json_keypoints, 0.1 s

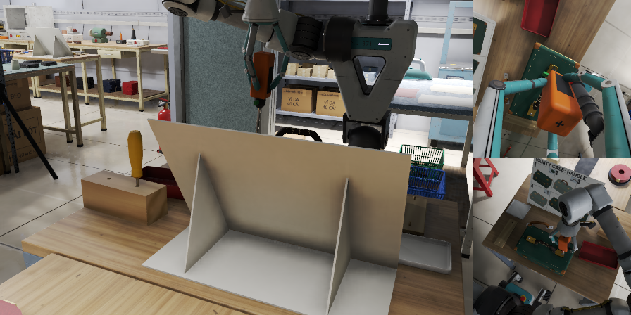R 413 -189 1050, -7 -1 -100, -100 3 7, 35, tips 0 -16 197, 25 12 198, -23 14 199. Camera 1371 243 1222, -84 -43 -32, -46 89 1
{"arm": {"points": [421.2, -188.1, 1169.4, 440.4, -190.2, 1047.8, 385.9, -188.8, 1051.5], "thumb": [0.0, -16.0, 196.8], "index": [25.5, 12.5, 197.9], "middle": [-22.9, 14.2, 198.6]}}

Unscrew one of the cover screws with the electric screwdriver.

{"arm": {"points": [421.6, -189.7, 1164.3, 433.5, -190.1, 1043.2, 393.9, -189.1, 1045.8], "thumb": [0.0, 9.0, 186.9], "index": [-12.5, -7.9, 182.9], "middle": [13.5, -7.2, 182.8]}}
